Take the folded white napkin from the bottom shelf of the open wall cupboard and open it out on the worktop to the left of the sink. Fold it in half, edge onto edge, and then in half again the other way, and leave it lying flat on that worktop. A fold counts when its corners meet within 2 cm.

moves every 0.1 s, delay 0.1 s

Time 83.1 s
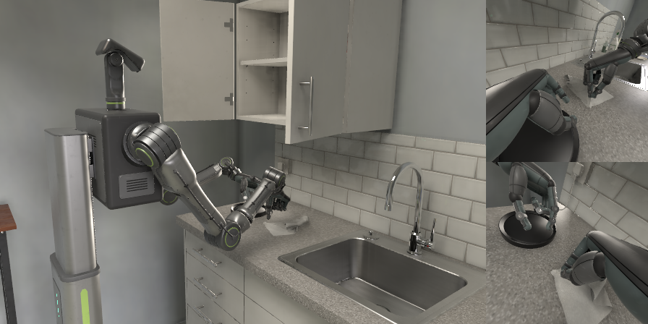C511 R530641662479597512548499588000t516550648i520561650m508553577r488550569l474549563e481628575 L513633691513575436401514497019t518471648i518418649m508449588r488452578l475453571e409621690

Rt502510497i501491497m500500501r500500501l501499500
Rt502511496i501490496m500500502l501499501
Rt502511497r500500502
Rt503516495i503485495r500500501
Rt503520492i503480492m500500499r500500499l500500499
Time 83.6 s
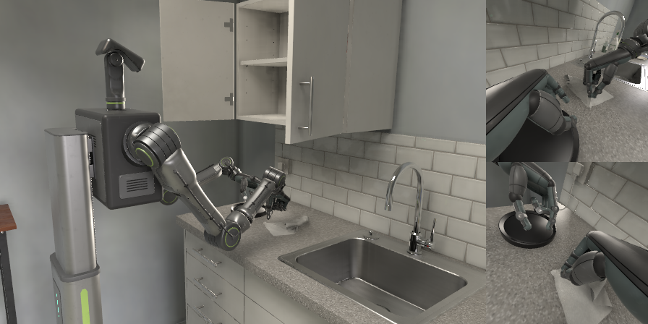C511 R530641662479597512548499588000t517550648i520562650m508553579r488550570l475548563e481628575 L513633691513575436401514497019t518471648i518418649m508449588r488452578l475453571e409621690

Rt503516494i503483494m500500498l500501499
R499502499t502511495i498488495m500500499r500500499l501500500
R499506500t502495500i492504499m500499505r500499502l500500503
R498510500t504484501i494516500m500498509r500498508l501498506
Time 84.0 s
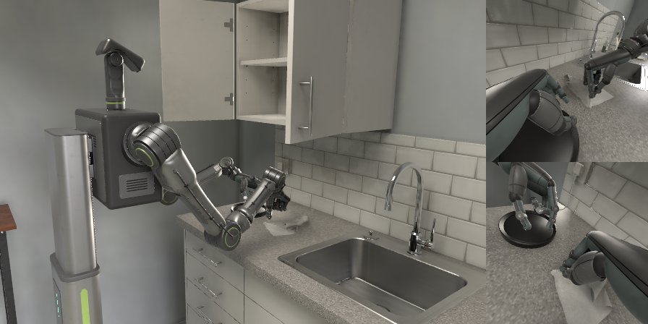C511 R530641662479597512548499588000t513552647i523558649m508552577r488550569l475549563e481628575 L513633691513575436401514497019t518471648i518418649m508449588r488452578l475453571e409621690

R498511500t506483501i498518500m500499509l500499504
R498512500i498514500m500501506
R499512500t501494500m500501502r500500503l500500502
R499512499m500501501
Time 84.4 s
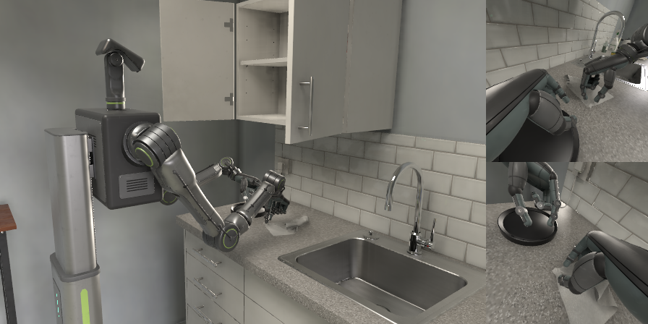C511 R530645663479597512548499588011t518535648i519576649m508552588r488548577l474547568e480629575 L513633691513575436401514497019t518471648i518418649m508449588r488452578l475453571e409621690

R499512499
R499509499l500499501
hold
Rt500501500
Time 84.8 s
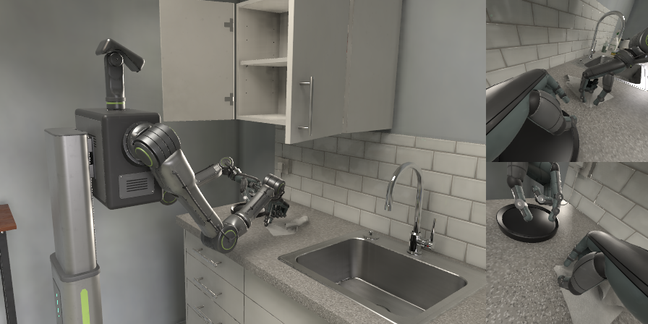C511 R529649663479597512548499588013t518534647i519576649m508552588r488548579l474547570e478630575 L513633690513575436401514497019t518471648i518418649m508449588r488452578l475453571e409621690

Rt500506499i500496499m500500498r500500498l501500499
Rt500511498i501490498m500500496r500500496l501501497
Rt501514497i502488497
Rt500510498i501492498m500500496r500500496l501501497
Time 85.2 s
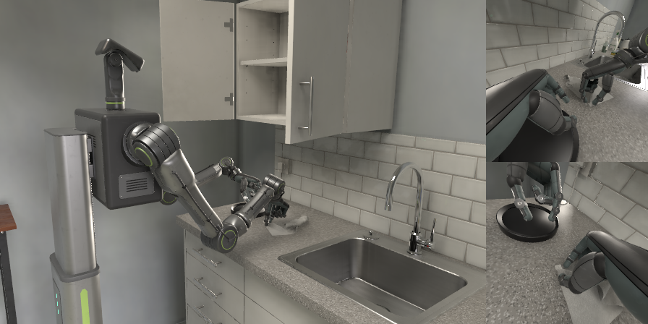C511 R529649663479597512548499588003t519541646i519570647m508552585r488548576l475547568e478630575 L513633690513575436401514497019t518471648i518418649m508449588r488452578l475453571e409621690

Rt500504499i500498499m500500496r500500497l501501497
Rt500504499i500497499m500500496r500500497
Rt501513495i502488495m500500496r500501497l500500497
Rt501519493i503482493m500500496r500501497l500500497
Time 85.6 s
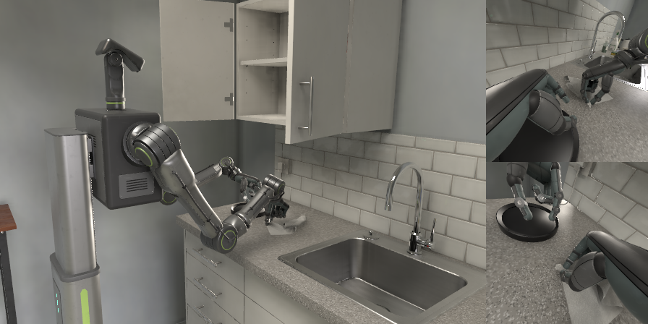C511 R529649663479597512548499588000t519547645i520565646m508552581r489548572l475548565e478630574 L513633691513575436401514497019t518471648i518418649m508449588r488452578l475453571e409621691

Rr500501497
Rt502519492i504482492m500500497r499501497l500501498
Rt502521492i504480492m500501497
Rt501520492r499501498l500501499
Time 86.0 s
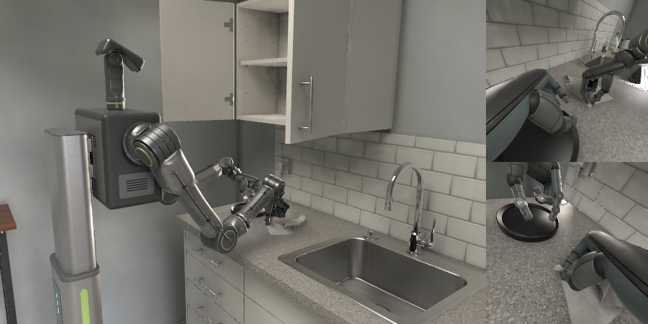C511 R529649663479597512548499588000t520548645i521565647m508552577r488549569l475548562e478630574 L513633691513575436401514497019t518471648i518418649m508449588r488452578l475453571e409621690

Ri497482492r500502498l500501499
Rt502520492i493483492
Rt504516494i494485493
Rt508518493i501479490
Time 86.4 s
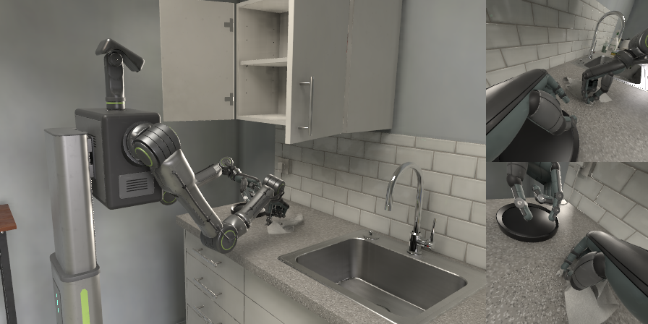C511 R529649663479597512548499588000t511552644i522564647m508553575r488551567l474550560e478630574 L513633691513575436401514497019t518471648i518418649m508449588r488452578l475453571e409621690

Rt510519493i503478490
R500499498
R500494499
R500487498t510520492i503477489
R502478498t509516495i502481492
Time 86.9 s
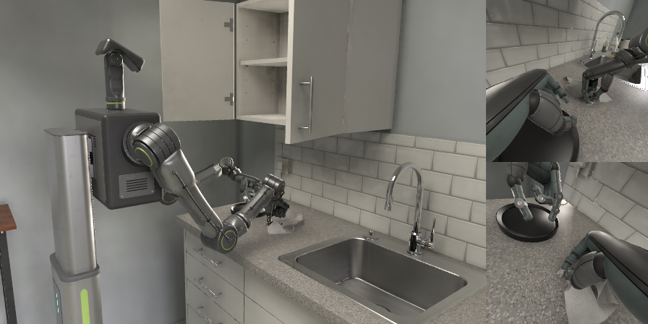C511 R530649663479597512548499588000t511552644i521564648m508553575r488551567l474550560e478630574 L513633691513575436401514497019t518471648i518418649m508449588r488452578l475453571e409621690

R503475496t509508498i501488496m500501499
R503481497t509505499i501491497
Rt508506499
R500495499i500490496
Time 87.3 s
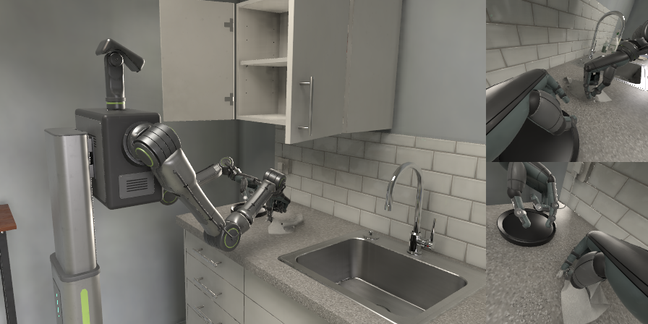C511 R530642662480597512548499588000t511551645i521564648m508554574r488551567l474550560e481629575 L513633691513575436401514497019t518471648i518418649m508449588r488452578l475453571e409621690

hold
Rt508508498m500499501
R499499499
hold
